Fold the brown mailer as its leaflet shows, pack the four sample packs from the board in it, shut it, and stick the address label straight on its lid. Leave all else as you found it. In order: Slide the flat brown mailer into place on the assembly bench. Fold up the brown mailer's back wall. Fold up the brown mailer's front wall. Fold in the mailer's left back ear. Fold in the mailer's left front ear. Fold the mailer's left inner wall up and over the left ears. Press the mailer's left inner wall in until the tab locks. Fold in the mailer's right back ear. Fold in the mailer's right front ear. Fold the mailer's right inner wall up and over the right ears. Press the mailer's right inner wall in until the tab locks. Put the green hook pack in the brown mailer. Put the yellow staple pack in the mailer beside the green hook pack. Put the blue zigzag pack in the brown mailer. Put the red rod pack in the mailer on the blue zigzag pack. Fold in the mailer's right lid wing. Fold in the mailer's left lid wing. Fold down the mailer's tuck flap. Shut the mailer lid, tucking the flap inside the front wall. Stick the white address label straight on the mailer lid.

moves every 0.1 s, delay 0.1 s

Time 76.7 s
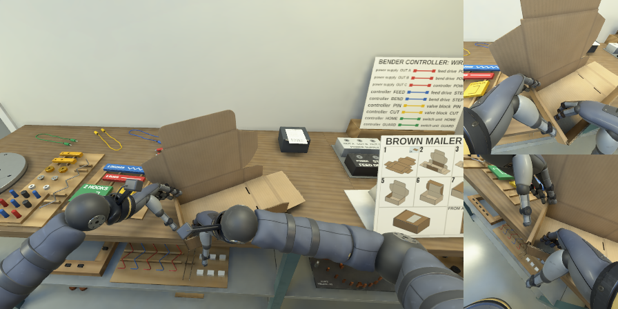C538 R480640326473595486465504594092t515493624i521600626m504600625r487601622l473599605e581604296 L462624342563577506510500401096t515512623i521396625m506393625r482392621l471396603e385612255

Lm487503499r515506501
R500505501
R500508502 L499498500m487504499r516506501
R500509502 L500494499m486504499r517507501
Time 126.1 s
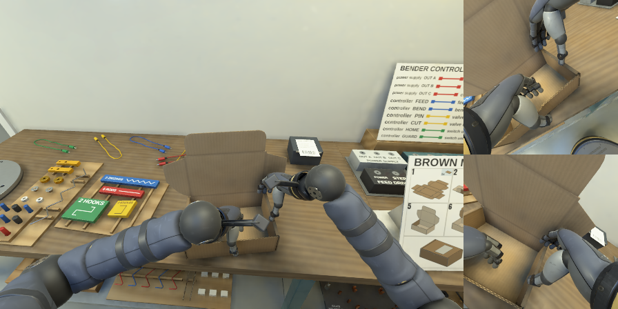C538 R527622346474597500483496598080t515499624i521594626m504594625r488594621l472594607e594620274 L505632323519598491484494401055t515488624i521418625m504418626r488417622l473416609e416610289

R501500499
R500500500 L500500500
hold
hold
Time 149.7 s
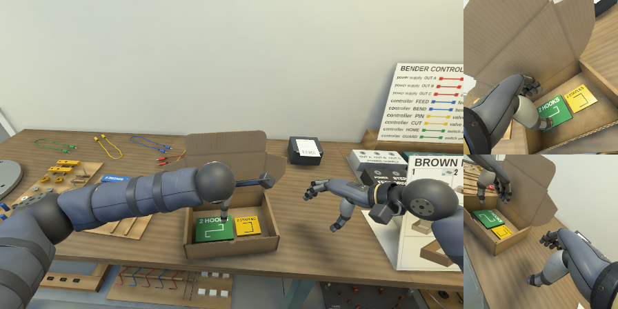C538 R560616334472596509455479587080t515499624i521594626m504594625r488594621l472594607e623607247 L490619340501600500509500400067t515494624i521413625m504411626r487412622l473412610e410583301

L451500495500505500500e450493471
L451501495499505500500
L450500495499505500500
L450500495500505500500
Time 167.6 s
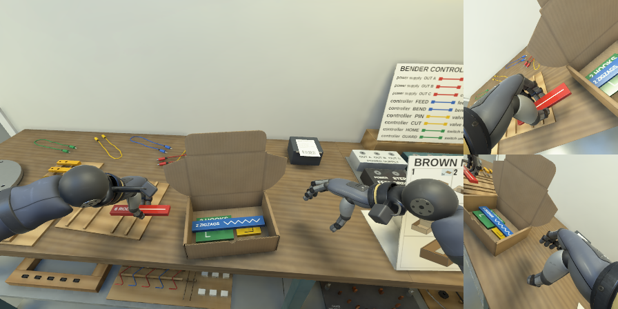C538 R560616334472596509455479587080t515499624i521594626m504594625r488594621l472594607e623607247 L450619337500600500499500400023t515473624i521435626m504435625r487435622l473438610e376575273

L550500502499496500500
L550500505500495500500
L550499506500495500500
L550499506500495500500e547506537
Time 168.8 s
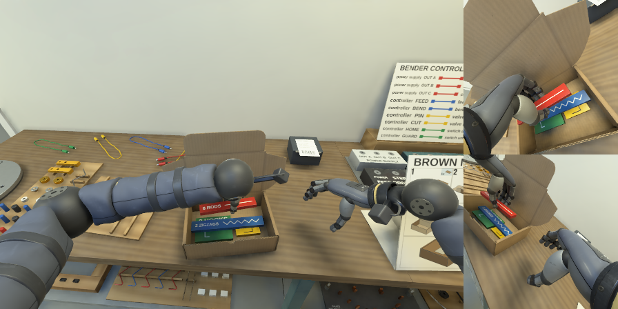C538 R560616334472596509455479587080t515499624i521594626m504594625r488594621l472594607e623607247 L501619342500600500517500401023t515473624i521435626m504435625r487435622l473438610e426583308

hold
hold
hold
L501500500t500484496
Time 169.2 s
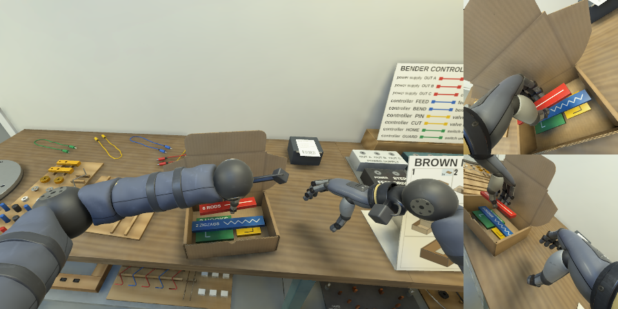C538 R560616334472596509455479587080t515499624i521594626m504594625r488594621l472594607e623607247 L501619342500600500517500401023t515473624i521435626m504435625r487435622l473438610e426583308

hold
hold
hold
hold
L501513499500502500500
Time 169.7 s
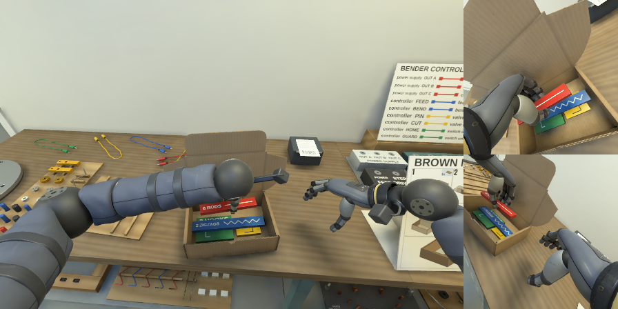C538 R560616334472596509455479587080t515499624i521594626m504594625r488594621l472594607e623607247 L502619342500600500517500401023t515473624i521436625m504435625r487435622l473438610e426583308

L501527499500504500500
L501533500500504500500
L501531500500504500500
L500524500
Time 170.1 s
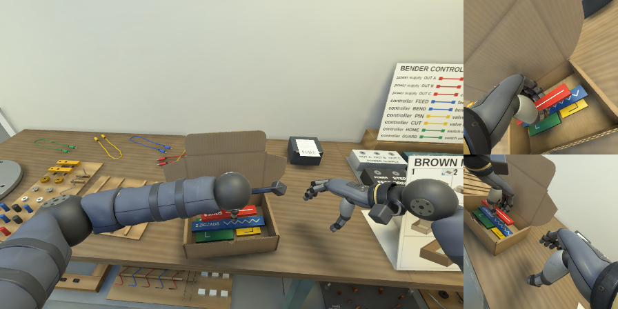C538 R560616334472596509455479587080t515499624i521594626m504594625r488594621l472594607e623607247 L502630342500600500512500401023t515473624i521436625m504435625r487435622l473438610e425589305

L500516500
L500508500
hold
hold
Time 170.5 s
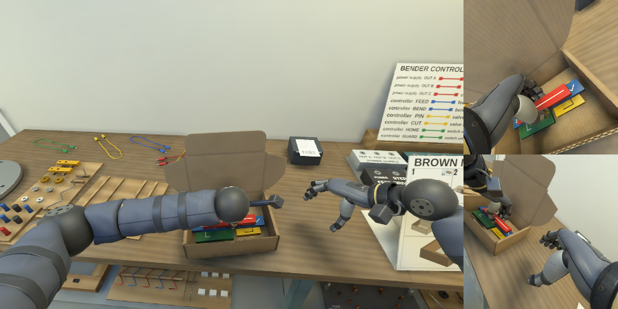C538 R560616334472596509455479587080t515499624i521594626m504594625r488594621l472594607e623607247 L502637342500600500511500401023t515473624i521436625m504435625r487435622l473438610e425592304

hold
hold
L499499500
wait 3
R497500513496503505500t500510500i500493500m500491500r500491500l500491502 Lt500491498i500505499m500502499r500502500
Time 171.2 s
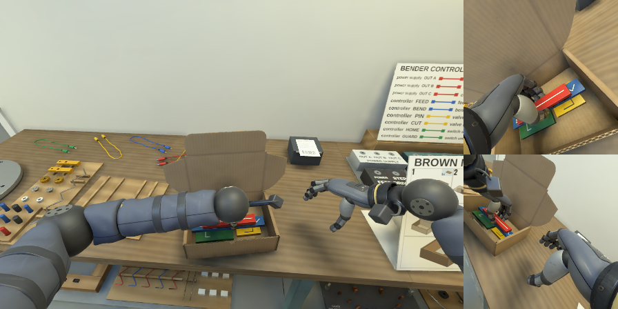C538 R560616334472596509455479587080t515499624i521594626m504594625r488594621l472594607e623607247 L502636342500600500511500401023t515473624i521436625m504435625r487435622l473438610e425591304

R495500527491506510500t500513500i500489500m500488500r500488500l500488502 Lt500501500i500501500m500501500r500501500
R494501533489506512500t500513500i500489500m500488500r500488500l500489501 Lt500501500i500499500m500498500r500498500l500498500
R494501533490506512500t500505500i500490500m500495500r500495500l500500499 Lt500502500i500497500m500497500r500497500l500497500
R493500531490507512500t500504500i500496500m500495500r500496500l500499499 Lt500503500i500496500m500496500r500495500l500495500
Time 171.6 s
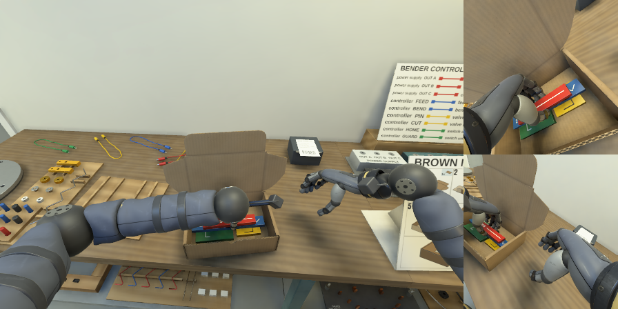C538 R556616348454589497468487594054t515512624i521580626m504581625r488581621l473584609e616611259 L502636342500600500511500401028t515476624i521433626m504432625r487432622l473436610e425591304

R493500530490507512500t501500500i500500499m500499500 L500497499t500507500i500491500m500492500r500491500l500488500
R494500530490506511500t501510499i500496499m500496499 L500487499t500509500i500489500m500490500r500489500l499484500e499492503
R494501531490506511500t500502500i500498500m500499500 L499476500t500506500l500488500e499484506
R493501532490507512500t500508499i500495500m500497500 L499470500l500494499e500484506
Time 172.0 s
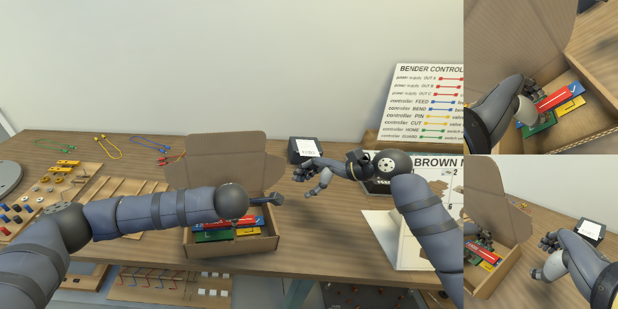C538 R553616360440579489477496597045t516518624i521578625m504578625r488579621l473581609e608611271 L502631342500600500511500401046t515484624i521423626m504423625r487422622l472421610e424588305

R492501534491507512500t499497501i500501501m500500501 L499471496499501500500
R487501537493505512500i500501500 L493480480497504500500
R480502537495503512500 L486490464495507500500
R468502522497502514500 L482494457493508499500
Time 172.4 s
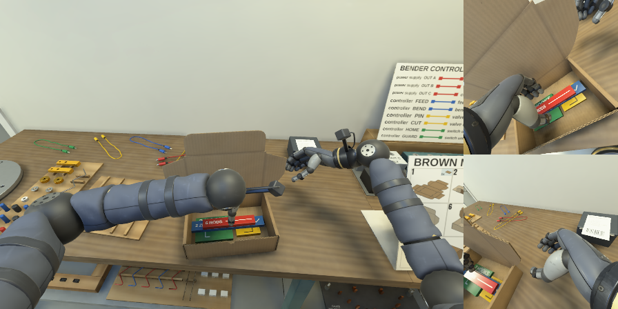C538 R547616376425564484484505599047t515516625i521578625m504578626r488579621l473581609e596610284 L499622334500600496505496400048t515485624i521422626m504422625r487421622l472420609e420585305

R461501506498501514500 L482498457493508500500e478501491
R475501498499501509500 L487512465495506500500e483506490
R493500498 L493529477496504500500e487516488
L497542489e492520488
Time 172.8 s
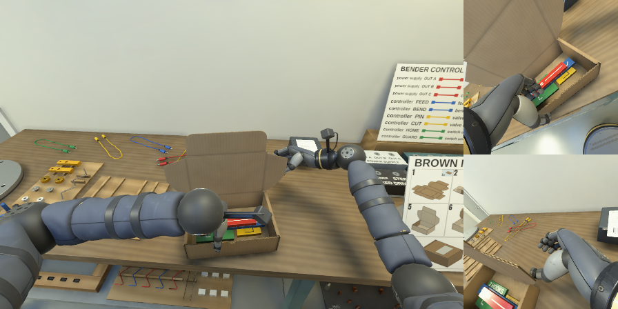C538 R536616377417553484484505599048t515515625i521578625m504578626r488579621l473581609e590613285 L493627319500599489496489401048t515485624i521422626m504422625r487421622l472419609e412589301

L499546497e495519489
L500538499
L500525499
L500512499
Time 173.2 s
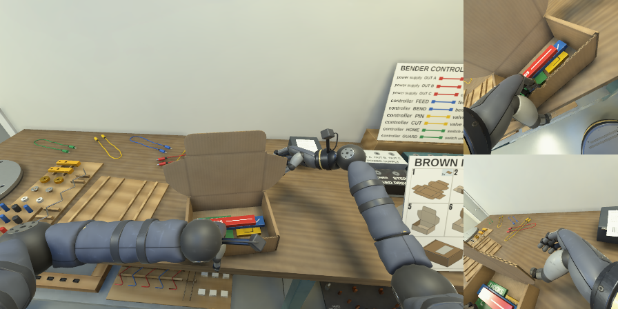C538 R536616377417553484484504599048t515515625i521578625m504578626r488579621l473581609e590613285 L493642318500599488495488401047t515485624i521422625m504423625r487421622l472419609e411596297

Li500499500
hold
R500501502 L499507500m500498500
hold
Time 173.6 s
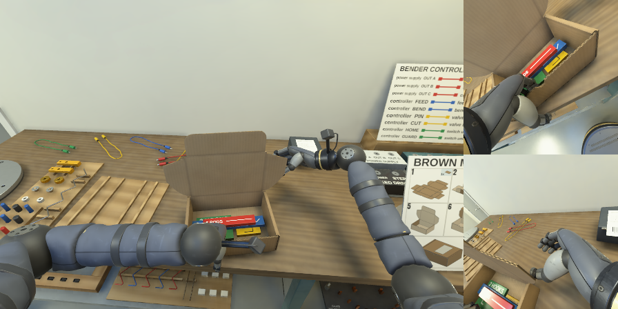C538 R536616377417553484484504599048t515515625i521578625m504578626r488579621l473581609e590613285 L493643318500599490495490401046t515485624i521423625m504424625r487421622l472419609e410596297

Lm500496501
R500500502 Li500498500
hold
hold
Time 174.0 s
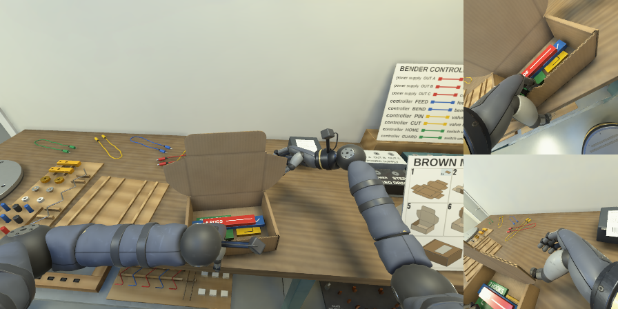C538 R536616378417553484484504599048t515515625i521578625m504578626r488579621l473581609e590613286 L493643319500599490495490401047t515485624i521422625m504423625r487421622l472419609e410596297

Li501498501m501496501
hold
Lm500495501
R501501495 Li500497501m500495501
R503502484
R503503477
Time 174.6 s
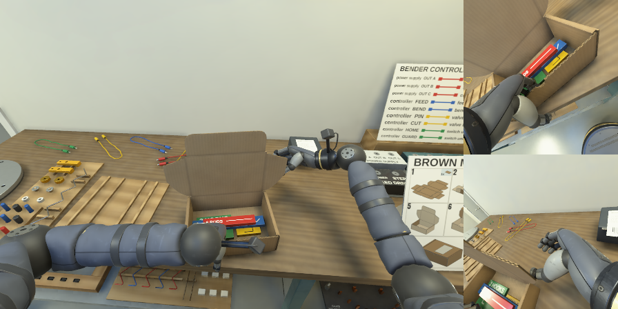C538 R537616376417553484484504599048t515516625i521578625m504578626r488579621l473581609e592615282 L493643318500599490495490401047t515485624i521423625m504422625r487421622l472419609e410596297

R501503475t500499499
R496504475 Li500496501
R490505477
R483503482t501493500
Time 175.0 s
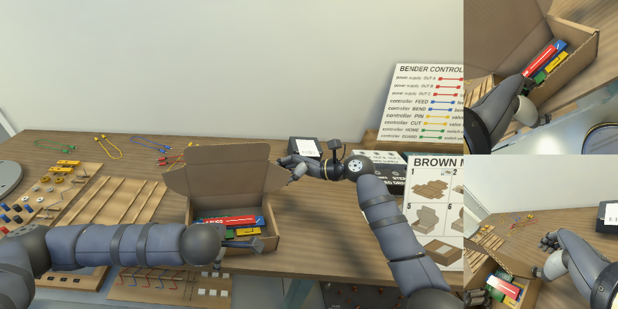C538 R536617364417553485485504599042t515521623i521578625m504578626r488579621l473581609e595620273 L493643318500599490495490401047t515485624i521423625m504422625r487421622l472419609e410596297

R477500488t501491501 L499507499i501495501m499495501
R479498493t501490501
R488499498t502492501 Li501495501
Rt502495501 Li501495500
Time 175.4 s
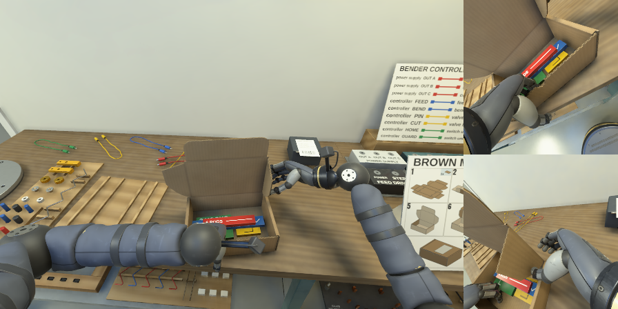C538 R528617360417553484484504599049t514514624i521578625m504578626r488579621l473581609e594622272 L493643319500599490495490401048t515485624i521423626m504421625r487421622l472419609e410596297

Rt503497501 Li501495500m500497501
Rt503499501 Li501494500
R496498501t501505500i500495500m500494500r500495500l500494500
R490493501t500505500
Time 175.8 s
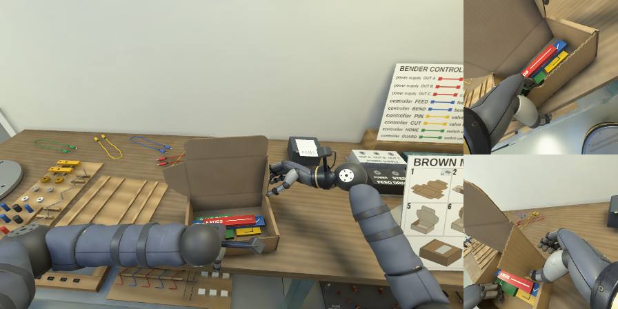C538 R527617360417553484484504599051t515512625i521577625m504577626r488578621l473579609e593622273 L493643318500599490495490401048t515485624i521422625m504420625r487421622l472419609e410596297

R487492501t501505500i500495500m500494500r500495500l500495500 Lm500498502
R487495502t502505500i500495500m500494500r500495500l500495500
R489499502t502505500i500495500m500494500r500495500l500495500
R492500503t502501500i500495500m500494500r500495500l500495500 Lm500498501
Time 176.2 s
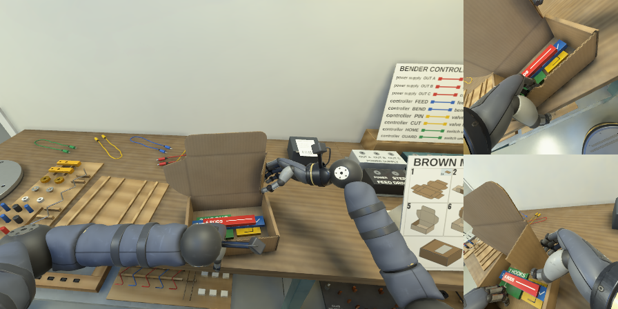C538 R522614360417553484484504599038t513517625i521570625m504569626r488571621l473572609e591622275 L493643319500599490495490401048t515485624i521421625m504421625r487421622l472419609e410596297

R493500503i500495500m500499500r500495500l500495500
R493501503i500495500r500495500l500495500 Lm500498501
R494501503i500495500r500495500l500495500
R495501503i500495500r500495500l500495500
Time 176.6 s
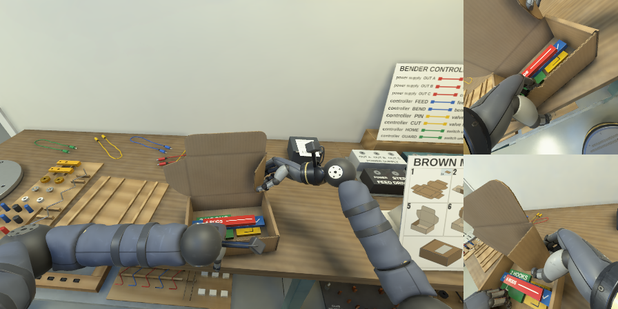C538 R520614361417553484484504599035t513516624i521564625m504568626r488565622l473566609e590622276 L493643319500599490495490401049t515485624i521421625m504421625r487421622l472419609e410596297

R495501503t503510499i500497499m500497499r500495500 Lm500499501
R495501503t503511499
R496501504t502511499i500498499m500496499r500497500l500498500
R497500504t502508499i500496499m500497499r500499500l500498500
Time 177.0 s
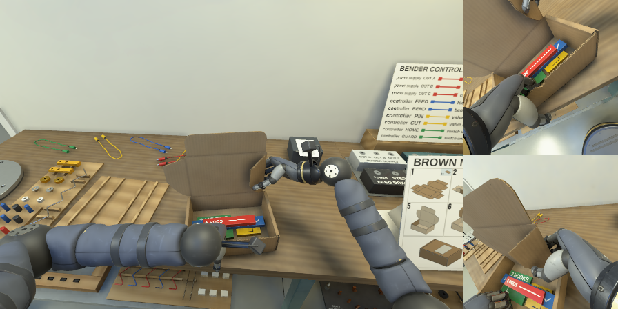C538 R518614362417553484484504599027t514522624i521562625m504565625r488561622l473562609e588621277 L493643319500599490495490401049t515485624i521421625m504421625r487421622l472419609e410596297

R498500503t501508499i500495499m500496500r500498499l500497500 Li500496501
Rt501508499i500494499m500497500
Rt501509498i499494499m500497500l500498500
Rt501510498i499493499m500496499l500497500 Lm500499501
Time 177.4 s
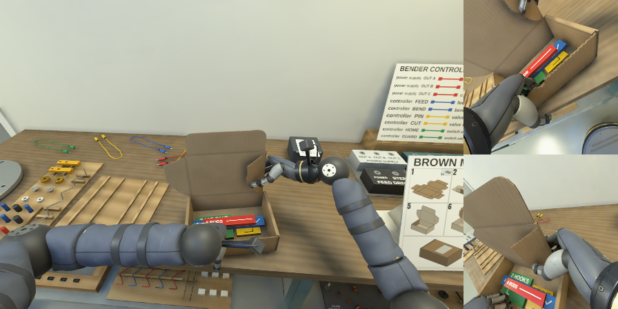C538 R518614362417553484484504599019t514526624i521559624m504561625r488559621l473559609e588621277 L493643319500600490495490401048t515485624i521422626m504421626r487421622l472419609e410596297

Rt500511497i500493498m500496499
Rt500510498i500492498l500497500 Lm500500501
Rt500510498i500492498m500497500
Rt500509498i499491498m500497500l500498500
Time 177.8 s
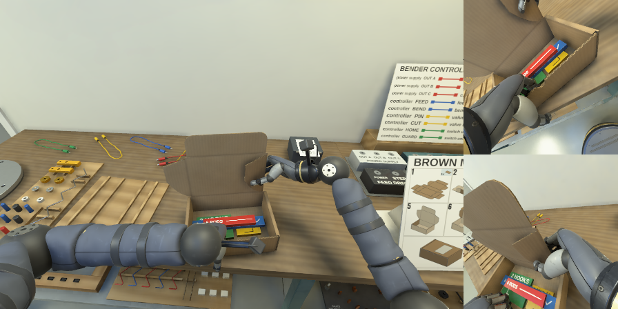C538 R518614362417553484484504599006t514534622i521554624m504556624r488559621l473556609e588621277 L493643319500599490495490401048t515485624i521422626m504421626r487421622l472419609e410596297

Rt500510497i499491497m500496499l500498500
Rt500505498i500496498m500499499l500499500 Li500495500m500499500
R501501500t501500500i500501500m500501500l500501500
R502501499t500498500i500502500m500503500r500502500l500503500
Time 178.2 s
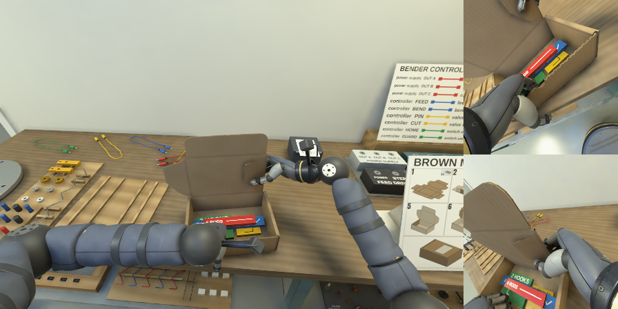C538 R518614362417553484484504599006t514534623i521554624m504556624r488559621l473555609e588621277 L493643319500599490495490401048t515485624i521422625m504421625r487421622l472419609e410596297

R503501499t500497500i500503500m500504500r500503500l500505500
R504501498t500497500i500503500m500504500r500505500l500505500 Li499496500
R506501498t500493500i500512500m500511500r500510500l499510500 Lm500500501
R507501499t501482501i500519500m500518501r500511501l498520501
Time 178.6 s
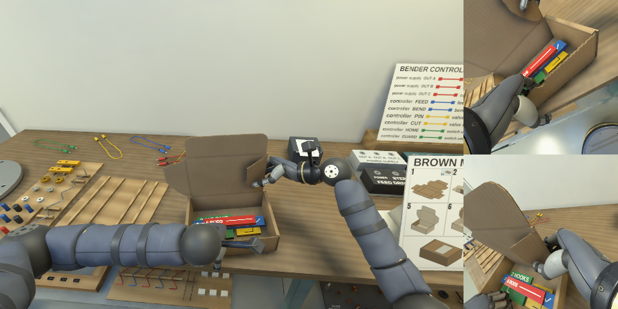C538 R520614361417553484484504599025t514525623i521565625m504565624r488567621l472564609e589622276 L493643319500599490495490401049t515485624i521421625m504421625r487421622l472419609e410596297

R507501499t501481501i500522499m500517501r500512501l500517500
R511501499t501483500i500511500m500510501r500510501l501512499 Lm500500501
R520501501t501489499i500502500m500503500l501505499
R526501503t500498500
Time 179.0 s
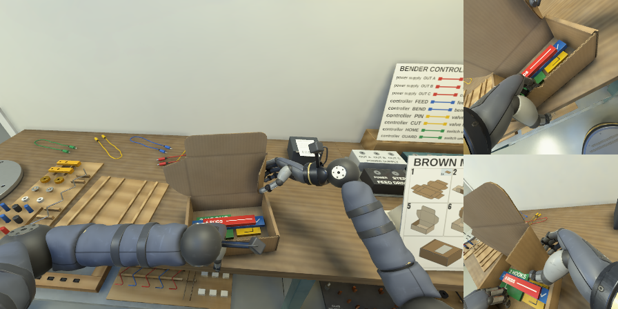C538 R525614360417553484484504599058t515506624i521580625m504579625r488578622l473580609e593621274 L493643319500599490495490401048t515485624i521421625m504421625r487421622l472419609e411596297

R528501503t500505500 Lm500501501
R524501499500499496500t500510501 L499496499m501501501
R518501492500498489500 L499477499i500496501
R512500485500497484500 L500459500i501501500
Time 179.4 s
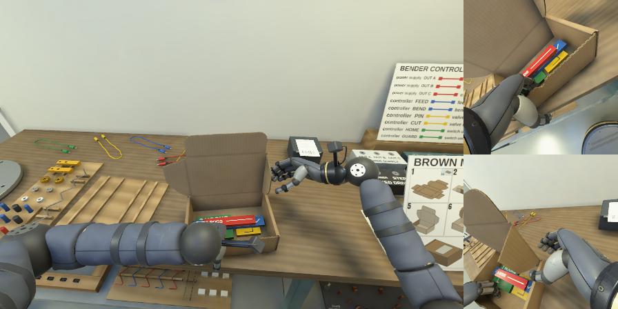C538 R536615358421559483483506598050t515513624i521579625m504579625r488579622l473581609e599618272 L493638318500599488495488401050t515485624i520418626m504422626r487421622l472419609e411594297

R508500480501496483500 L500452500i501503500m500500499e503475513
R504500475502496483500 L493458500500500496500i500504500
R499501470502497483500 L480470503500499491500
R495501466503497483500 L469482505500498487500i500501500
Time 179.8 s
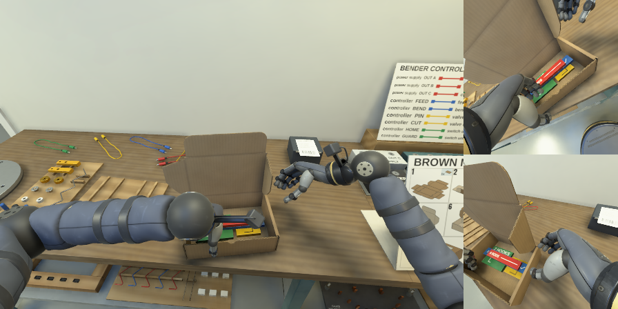C538 R538616346443580482480508598049t515515625i521579625m504579625r488579622l473581609e606614270 L487620319509599488495489401048t515485624i521422626m504422625r487421622l472419609e404586298

R493501464503497483500 L465491505500497484500
R494501463502497483500 L465496504500497484500
R495502463502496483500 L466497505500497484500
R485503469503496483500e493499510 L467497505500497484500
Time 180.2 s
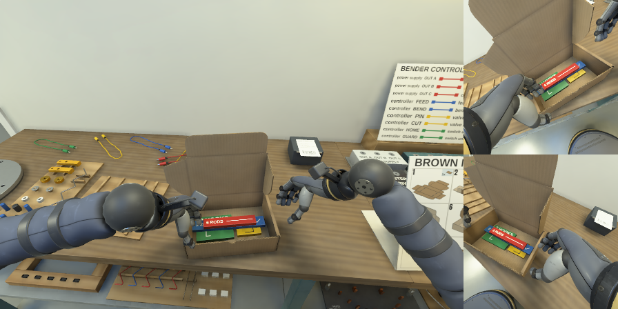C538 R537617331464592483478509597049t515515625i521579625m504579625r488579622l473581609e611611268 L475617321531595489497489401048t515485624i521422626m504422625r487421622l472419609e383585279

R467504478503497483500 L466498505501497484500
R453504484503498482500 L464498506501498484500
R450504486503498482500 L464498506500498484500
R457512487503498484500e462492537 L469498515501497486500
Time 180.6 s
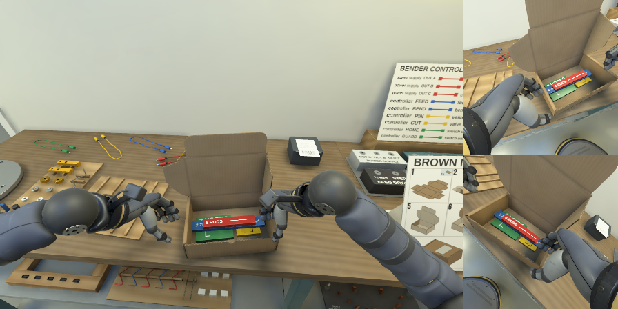C538 R521619323490599487478511597049t515515625i521579625m504579625r488579622l473581609e596612282 L461616323553584491498490400048t515485624i521422626m504422625r487421622l472419609e369578256

R468526490502498488500e475495521 L476499533502497489500
R482539495501499493500e487507501 L481501546501498491500
R493548498 L483501550501498492500
R499545499 L482501549502498493500
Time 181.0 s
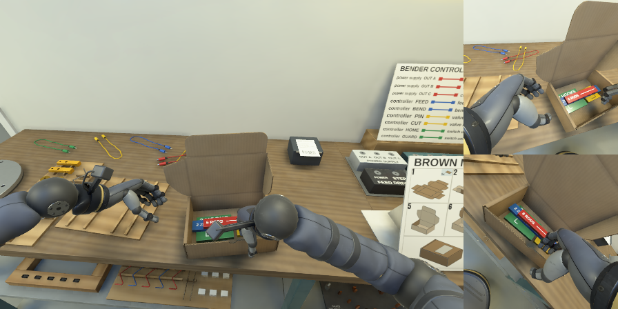C538 R511638320503599488478512597049t515515625i521579625m504579625r488579622l473581609e589614285 L450616344566575495500493400048t515485624i521422626m504422625r487421622l472419609e369578257

R501533499 L482501548502498493500e510510520
R501519499 L488501548502498492500
R500509499 L498502549501498491500
L514503541501498488500
